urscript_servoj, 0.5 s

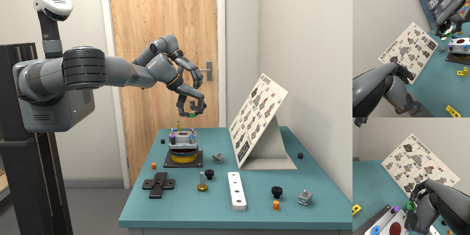R joints 90 61 -86 125 57 -64 78, 546 -14 163, 1 0 -100, 96 29 1, 10, tips 17 27 107, 25 64 109, 6 45 64, -13 42 57. L joints 17 71 5 128 78 -82 17, 515 291 221, 0 -1 -100, -91 43 0, 60, tips 17 -8 124, 27 -84 125, 6 -85 125, -16 -85 121. Torso joints 626. Base. Camera 595 -1046 467, -10 95 -28, 99 9 -6
servoj([1.5781, 1.0610, -1.4971, 2.1850, 1.0001, -1.1207, 1.3605]) # right
rq_move(227) # right
set_thumb([0.017, 0.027, 0.107]) # right
set_index([0.025, 0.064, 0.109]) # right
set_middle([0.006, 0.045, 0.064]) # right
set_ring([-0.013, 0.042, 0.057]) # right
servoj([0.2929, 1.2479, 0.0953, 2.2254, 1.3621, -1.4352, 0.2963]) # left
rq_move(97) # left
set_thumb([0.017, -0.008, 0.124]) # left
set_index([0.027, -0.084, 0.125]) # left
set_middle([0.006, -0.085, 0.125]) # left
set_ring([-0.016, -0.085, 0.121]) # left
set_torso([0.626])
set_base([0.000, 0.000, 0.0000])

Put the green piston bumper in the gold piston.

servoj([1.5317, 1.4200, -1.4992, 2.2422, 1.1504, -0.9355, 1.0318]) # right
rq_move(255) # right
set_thumb([0.018, 0.033, 0.105]) # right
set_index([0.025, 0.055, 0.105]) # right
set_ring([-0.013, 0.041, 0.057]) # right
servoj([0.2938, 1.2487, 0.0951, 2.2251, 1.3624, -1.4360, 0.2963]) # left
rq_move(98) # left
set_thumb([0.017, -0.009, 0.124]) # left
set_index([0.027, -0.085, 0.125]) # left
set_base([0.000, 0.000, -0.0002])
